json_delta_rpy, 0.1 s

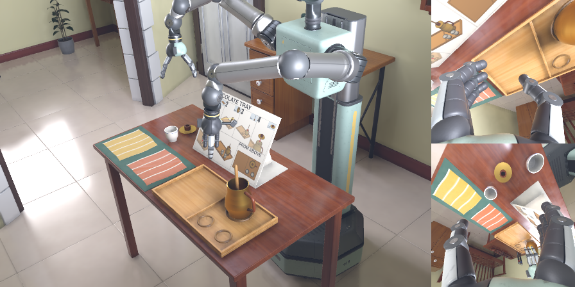R 512 -365 1080, 9 15 -99, -86 50 0, 126, tips 0 -75 145, 23 74 147, 0 74 147, -23 74 147. L 606 77 941, 8 -6 -99, 51 86 -1, 57, tips 0 38 145, 23 -36 147, 0 -36 147, -23 -36 147. Base. Camera 1254 1382 1883, -39 -75 -53, -86 50 -8

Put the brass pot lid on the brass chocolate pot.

{"right": {"position": {"x": -0.4, "y": -0.3, "z": 0.1}}, "left": {"position": {"x": -0.5, "y": -0.5, "z": 0.4}, "grip": 0.46}, "base": {"forward": 15.7, "left": -21.6, "turn_left": -3.2}}
